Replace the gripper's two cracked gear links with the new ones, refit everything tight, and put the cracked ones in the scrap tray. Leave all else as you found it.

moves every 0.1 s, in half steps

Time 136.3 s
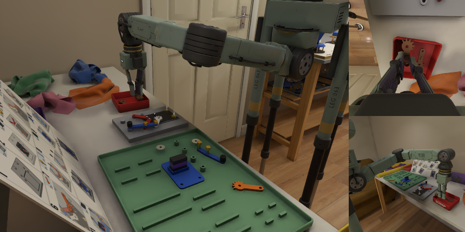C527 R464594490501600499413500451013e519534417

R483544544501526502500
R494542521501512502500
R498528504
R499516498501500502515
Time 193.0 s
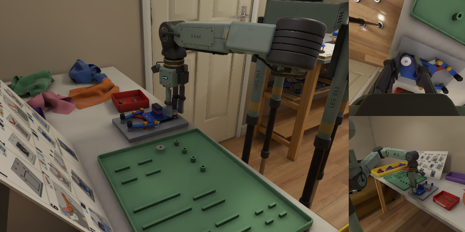C527 R501595452500600500448500415033e560527384

R500500500500384500500
R500500500500384500500e500500500
R502498499500384500500e503498500
R501498502500382500500e500504497
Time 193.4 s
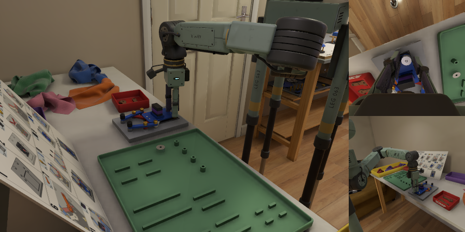C527 R501595452500600500529500404033e561527384

R500498500500384500500e500500500
R498500501500386500500e500496500
R500500500500382500500e499506498
R500498500500384500500
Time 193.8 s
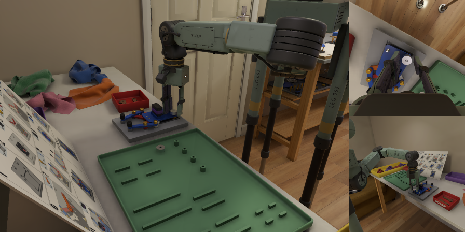C527 R501595452500600500590500456033e560527384

R500500500500384500500e501498502
R500500500500382500500e498500501
R500500503500392500500
R500500500500428500500
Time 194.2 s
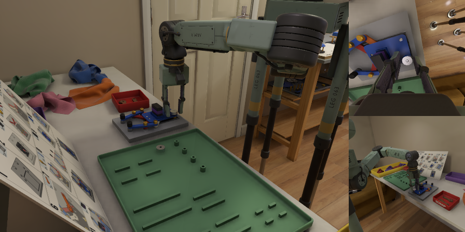C527 R501595452500600500594500533033e561526385

hold
R500500500
R500500500500500500500
hold
hold
